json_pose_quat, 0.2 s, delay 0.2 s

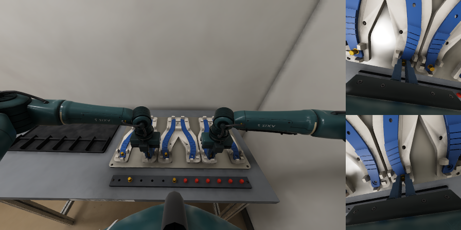R 412 -165 906, 1 0 -100, -1 -100 0, 10. L 413 111 907, 0 1 -100, -1 -100 -1, 10. Base. Camera 115 1 1362, 79 1 -62, 1 -100 0
{"right": {"position": [0.412, -0.165, 0.906], "rotation": [0.001, 1.000, -0.003, 0.003], "gripper": 0.010}, "left": {"position": [0.413, 0.111, 0.907], "rotation": [0.006, -1.000, 0.006, -0.001], "gripper": 0.010}, "base": [0.000, 0.000, 0.000]}

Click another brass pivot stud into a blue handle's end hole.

{"right": {"position": [0.412, -0.165, 0.896], "gripper": 0.000}, "left": {"position": [0.413, 0.111, 0.897], "rotation": [0.006, -1.000, 0.006, 0.000], "gripper": 0.000}}
